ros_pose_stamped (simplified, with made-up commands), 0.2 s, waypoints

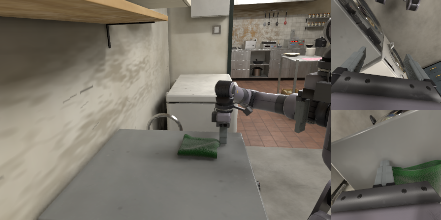R 257 -466 19, 1 1 -100, 80 60 1, 0. L 398 -68 220, 0 0 -100, 0 100 0, 94. Camera 932 122 434, -54 -79 -31, -82 58 -4
right_pose: {position: {x: 0.2567, y: -0.4664, z: 0.0187}, orientation: {x: 0.445, y: 0.896, z: 0.006, w: 0.001}}
right_gripper: {position: 0.0000}
left_pose: {position: {x: 0.3976, y: -0.0684, z: 0.2201}, orientation: {x: -0.001, y: 1.000, z: -0.001, w: 0.000}}
left_gripper: {position: 0.0940}

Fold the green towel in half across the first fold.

right_pose: {position: {x: 0.2526, y: -0.4694, z: 0.0177}, orientation: {x: 0.445, y: 0.895, z: 0.006, w: -0.001}}
left_pose: {position: {x: 0.3976, y: -0.0687, z: 0.2200}, orientation: {x: -0.001, y: 1.000, z: 0.000, w: 0.000}}
